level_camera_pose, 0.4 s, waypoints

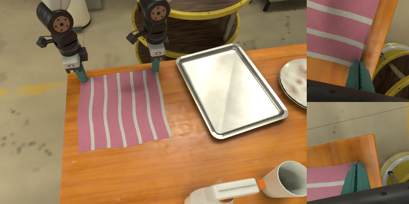R -271 641 482, 0 100 -4, -17 4 98, 2. L 0 641 530, 1 100 -4, -17 4 98, 2. Camera 654, -1 86 51, 100 1 0
R432660370500600496483504598002 L500660382501600496483504598002

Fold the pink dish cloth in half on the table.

R433661369500600497483503598000 L501661381501600497482503598000
